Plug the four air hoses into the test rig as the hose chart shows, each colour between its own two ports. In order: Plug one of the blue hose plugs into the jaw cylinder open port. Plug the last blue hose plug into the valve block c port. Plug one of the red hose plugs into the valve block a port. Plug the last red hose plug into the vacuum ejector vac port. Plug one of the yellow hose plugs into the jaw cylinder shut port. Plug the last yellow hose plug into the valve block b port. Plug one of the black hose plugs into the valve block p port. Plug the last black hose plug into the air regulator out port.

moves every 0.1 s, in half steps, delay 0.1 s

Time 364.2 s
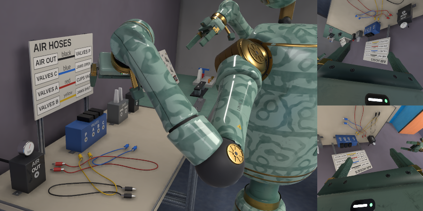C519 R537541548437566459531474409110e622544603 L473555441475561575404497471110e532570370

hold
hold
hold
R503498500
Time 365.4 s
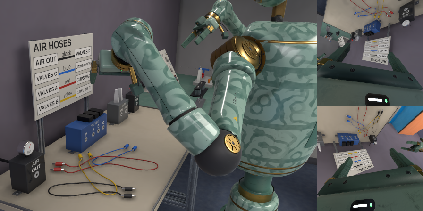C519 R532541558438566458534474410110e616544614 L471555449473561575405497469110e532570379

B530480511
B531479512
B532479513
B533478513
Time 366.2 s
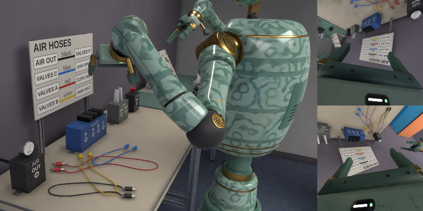C519 R518541585441566453540474412110e598544646 L464555472468561572408497462110e530570406

B527482510
B525484509
B522486508
B518488507
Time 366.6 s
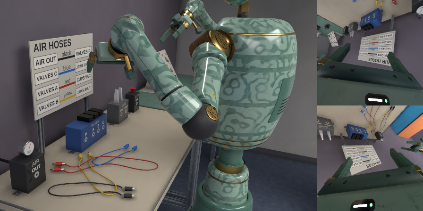C519 R510541597443566451543474414110e587544662 L461555483466561571409497459110e528570420

B514490506
B510493504
B506496502
hold
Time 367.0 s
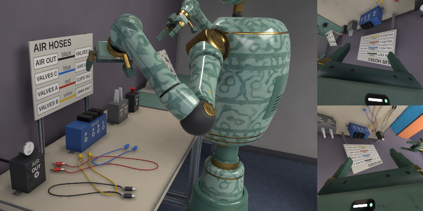C519 R507541601444566451544474414110e584544667 L459555487465561571409497458110e528570424

hold
hold
hold
hold
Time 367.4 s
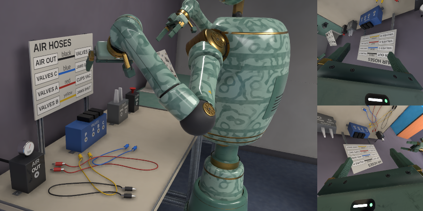C519 R507541601444566451544474414110e583544668 L459555486465561571409497458110e528570425

hold
Le513484490
Le521468483
Le521466483
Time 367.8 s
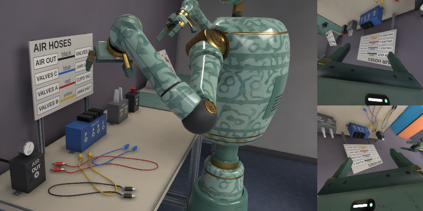C519 R507541601444566451544474414110e583544668 L459555486465561571409497458110e529569424

R500500500500500500460 L500498500500500500460e521466483
R504498495486496502460 L501500516513506503460e516490495
R511496489466492504460 L502500540533514503460
R519492489445490508460 L503498558554516502460
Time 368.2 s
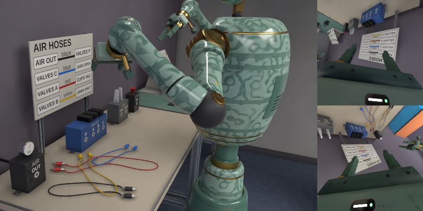C519 R508540600444559442547465419065e586550668 L459555490468552579407501462069e533566422

R522484492429488510500 L503492568571516500465
R523476500421492510500 L501486564579512493500e508592555
R521472512418496507500 L495484552581506487500e511592564
R522470524416500503500 L489486540580498479500
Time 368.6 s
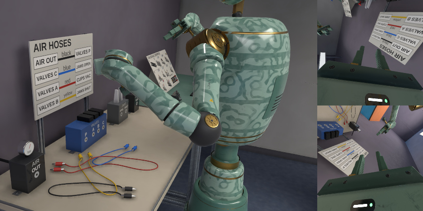C519 R513536600446514417555431452034e597573662 L459552504477502597405523477034e534585433

R518472539416506501500 L479490530577492469500
R515474552414510499500e542604413 L473500522572490460500
R514480564416512498500e536596404 L466512514567486453500
R511490574416514493500e535582403 L460526512560484445500
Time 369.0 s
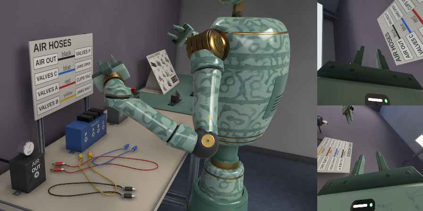C519 R517531611441464428553415499034e606595645 L453552509463459584419559493034e540603454

R509498583419516490500e534568405 L459540511554484440500
R508508590419520487500 L456558511546482434500
R509520593423522485500 L458574515538484428500
R509532593425522485500 L465584519529486426500
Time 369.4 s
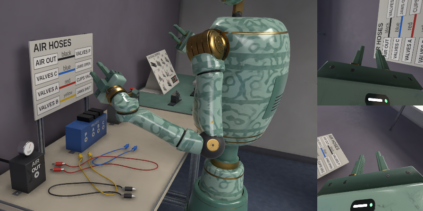C519 R519532630428438467548422541034e614606626 L443564512433459562457589513034e549607463

R508542590428522482500 L473588522521488428500
R511552590430524479500 L481596528515490428500e431404350
R516566593429526478500 L495612536509494423500e391390370
R520580594427528474500 L507628543501498417500
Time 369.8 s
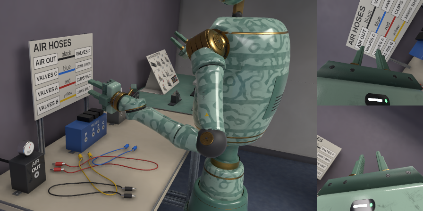C519 R521544650417445513547445569034e627607620 L439586519416494554509596525034e536590438

R527592589428528469500 L522630547492502415500
R533602581429528468500 L538626549487508416500
R539614573431530464500 L555622550481514417500
R546622561433530458500 L568618546475518418500
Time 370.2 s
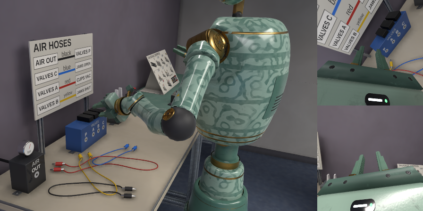C519 R527562666415478547552470580034e640598627 L445611529428542555559579518034e517578432

R552622550436528455500e535452540 L579608539472524422500
R561618539439526455500e528452539 L588592533470530428500
R569620528441524452500e522454537 L596580526467536431500e445514554
R576618516444522449500e516454538 L592564521469538438500e460532558
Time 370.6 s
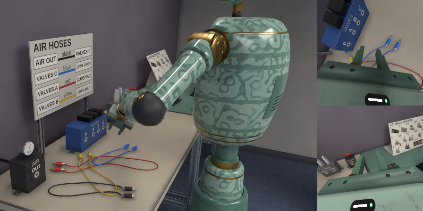C519 R540592677430537561562491578034e650586636 L465636536480586547594529486034e494573442

R585612508445520444500e512452540 L579544516474536449500
R593606501446518443500e508446542 L557526511483530464500
R596596494450514444500e506440545 L527510508493516482500
R593580488456510446500
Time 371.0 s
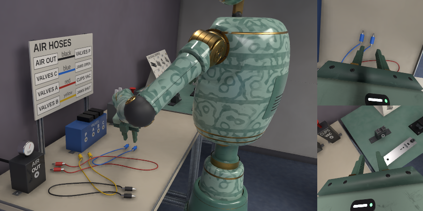C519 R559615677461581544569493572034e653575644 L477643538513593535594500465034e489578451

R577556489466506456500 L500498503
R553532493478504470500 L500498503500500500500
R525514497489502484500
hold
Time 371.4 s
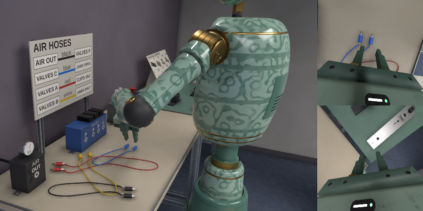C519 R571624675483594530569490571034e652567650 L477643538513593534593500464034e489578451

hold
L504524511
L510548520
L511552521
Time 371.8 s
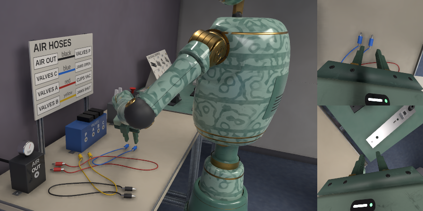C519 R571624675483594530569490571034e652567650 L478647540513593534593500464034e490580452

L509544517
L507534513
L505526509
L502516507
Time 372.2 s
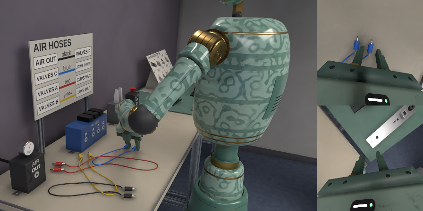C519 R571624675483594530569490571034e652567650 L480656544513593534593500464034e492587457

L502510504
L500506503
L500506503500500500466
hold
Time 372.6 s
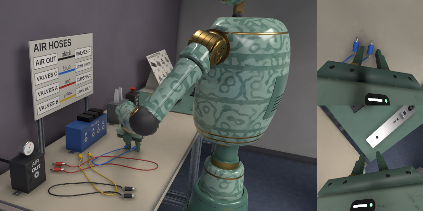C519 R571624675483594530569490571034e652567650 L480658544513593535593500464022e493588458

L502506501
hold
L500496500
R500500500 L500480497
L496462495
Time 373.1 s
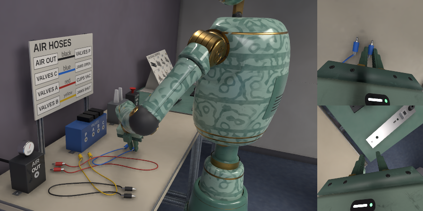C519 R571624675483594530569490571034e652567650 L480657544513593534593500464013e493588458

L498454493
L499464494
L500484497
hold
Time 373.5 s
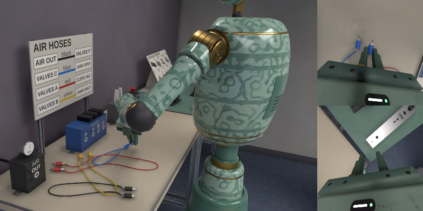C519 R571624675483594530569490571034e652567650 L480649543513593535593500464013e490583456

hold
L494472524500478497500
L488446551501452493500
L483436578500434490500
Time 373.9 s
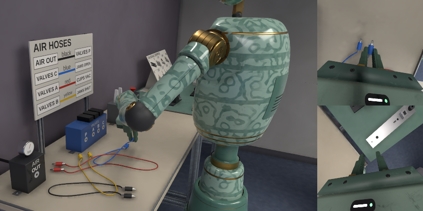C519 R571624675483594530569490571034e652567650 L478643548509593537598498482013e489584458

L480440598499424489500
L477454611500418487500e493542603
L475474617504416488500
L474490622507416491500
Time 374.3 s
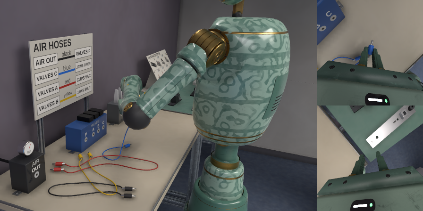C519 R571624675483594530569489571034e652567650 L474634569497592538594489533013e487590473

L474500622507418491500
L475506617509420492500
L477510608509422495500
L483510588510436497500
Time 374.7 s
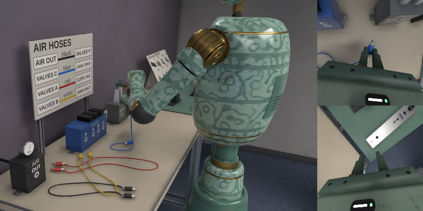C519 R571624675484594530569489571034e652567650 L467635598478591535550479584013e493597508

L488508561507454501500
L494506531504476501500
L498502509
hold
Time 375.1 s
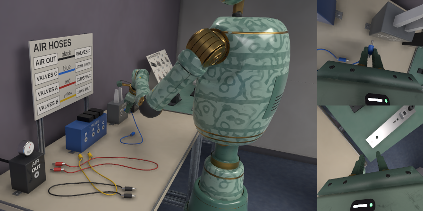C519 R571624675483594530569490571034e652567650 L466635607471590533532476592013e497597518

hold
hold
hold
hold
L507506518
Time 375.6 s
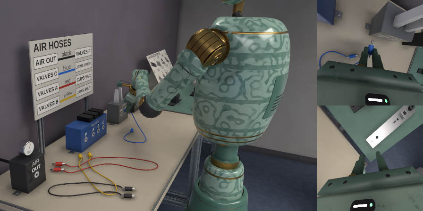C519 R571624675483594530569490571034e652567650 L466636607471590533532476592013e497597518

L511516539
L510528543500498497500
L505538539
L501538528
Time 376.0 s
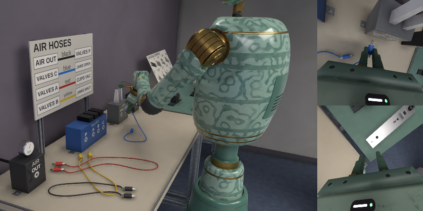C519 R571624675483594530569490571034e652567650 L467639613472590533531476592013e499595524

L495532519
L491520511
L488510506
L486502505
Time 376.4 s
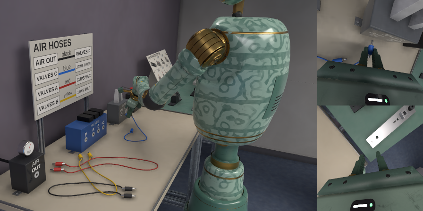C519 R571624675483594530569490571034e652567650 L466647618472590533530476592013e500592530

L486500505
L485500506
L484500505
hold
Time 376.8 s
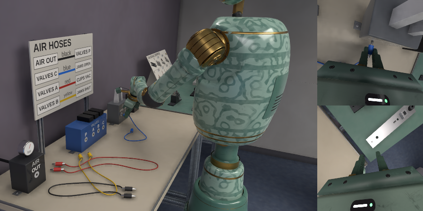C519 R571624675483594530569490571034e652567650 L463647619472590533531476592013e499590532

L492498501
hold
hold
L490498500484504495500
L487496500470506487500
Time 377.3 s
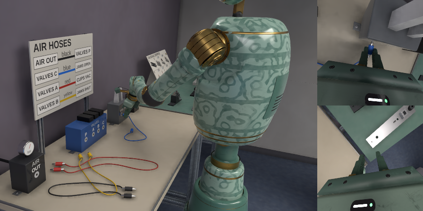C519 R571624675483594530569490571034e652567650 L463647619473591531531477592013e499588536

R499500502 L482498504479504491500
L475498506493500499500
L474498508
L468500508502500504500
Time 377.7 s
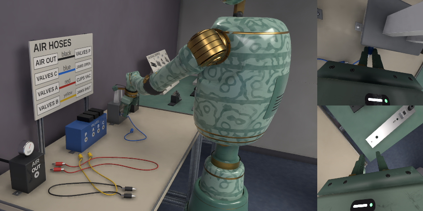C519 R572623675483594530569490571034e652567650 L462647619481596519531488594013e499579545

hold
hold
L482498504
L492498501
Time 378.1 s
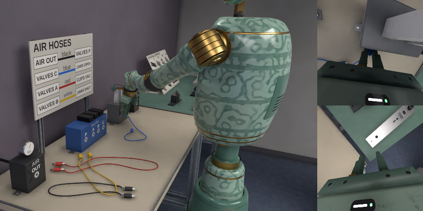C519 R572623675483594530569490571034e652567650 L461647620483597518532488594013e499579545

L493498502
hold
L492498501
hold
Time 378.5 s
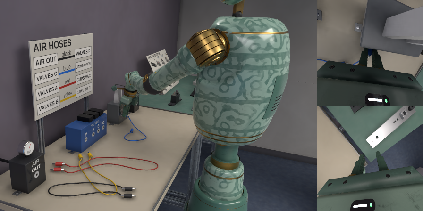C519 R571624675483594530569490571034e652567650 L461647620481596519532488594013e499581544

hold
L492498501493500499500
L492498504484502495500
L494498501484502495500
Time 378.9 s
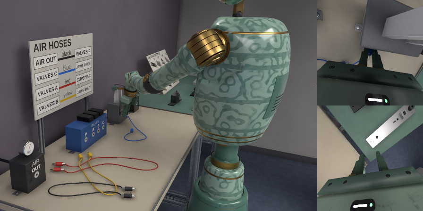C519 R571623675483594530569490571034e652567650 L461647620483597515532491594013e500574550

L494498498490502500500
hold
L494498498499500502500
Le499498502
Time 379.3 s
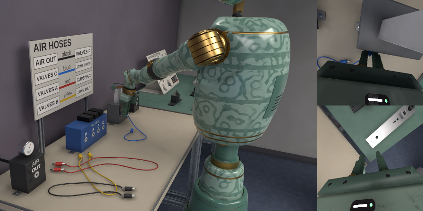C519 R571624676483594530569490571034e652567650 L461647620485598509532496595013e502568555

hold
hold
L494498498502500501507
hold
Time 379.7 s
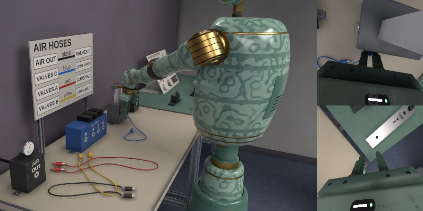C519 R571624676483594530569490571034e652567650 L461647620486599509532496595013e502569555

L496498499502500504500
L494498498504498505500
L493498499508498506507
L493498499511500509500
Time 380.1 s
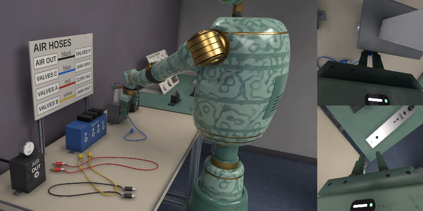C519 R571624676483594530569490571034e652567650 L461647620485598510532495595014e500572552

L493498499513500510500
L493496499517498511500
L493496499519496512500
L493496499519496515500
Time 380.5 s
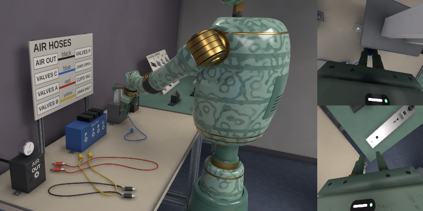C519 R571624675483594530569490571034e652567650 L461646620478595521533487594014e498584540

L494498498522496514500
L494498498520496513500
L497498498510498503500
L497498498502500494500
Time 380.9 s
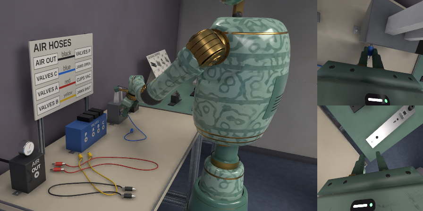C519 R571624675483594530569490571034e652567650 L461646620470589534532476592014e497590532

hold
hold
L497500498500500500490
L496500499
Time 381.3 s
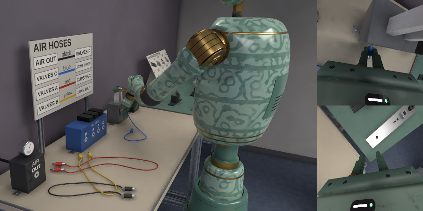C519 R571624675483594530569490571034e652567650 L461646620473590534532475591014e497590532

L489500501
L480500502499498502500
L475500506
L472500506
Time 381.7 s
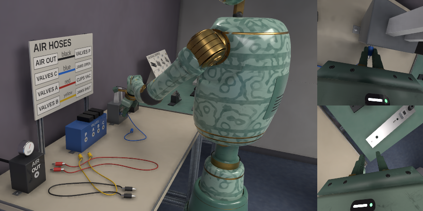C519 R572623675483594530569490571034e652567650 L460646620474591533532476592013e497588534

L474500505
L480498502
L488498499
L497498498
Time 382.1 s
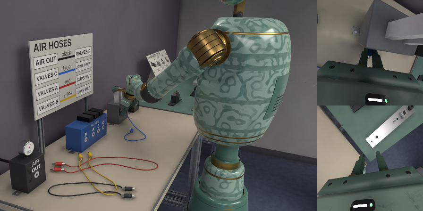C519 R572623675483594530569490571034e652567650 L459646620475591533532476592013e497587535

L498498496
hold
hold
hold
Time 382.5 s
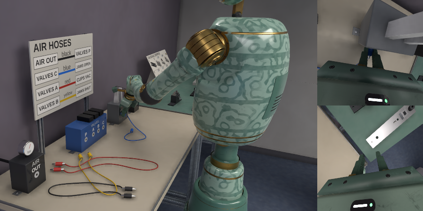C519 R571624676483594530569490571034e652567650 L459646620473590534532475591013e497589533

L498498496500500500516
hold
hold
hold
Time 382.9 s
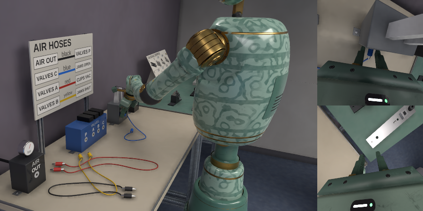C519 R571624675483594530569490571034e652567650 L459646620473590534532475591029e497589533

L501496498499502502500
L507472491496520502500
L516448479493542502500
L524436456489560504500e462502445
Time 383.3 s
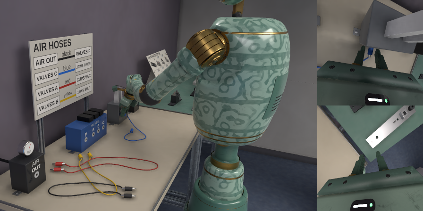C519 R571624676483594530569490571034e652567650 L460642619476591535542478588029e494589529

L532434433487572507505
L535460413485578509500
L536494401487580510500
L532526403490578510500
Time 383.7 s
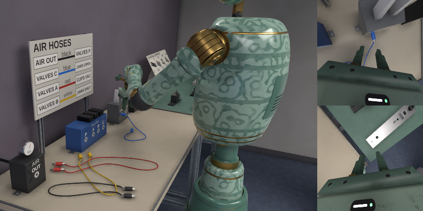C519 R571624675483594530569490571034e652567650 L466632606487593535578488561034e488590516

L525548418491574511500
L518556448493560509500
L511552476495544506500
L505532491498524503500
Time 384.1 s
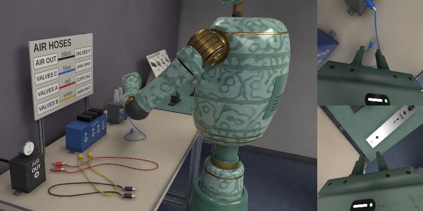C519 R571624675483594530569490571034e652567650 L472642588498594533600499509034e486593499

L500510497
hold
L501498498500500500500
L502502501
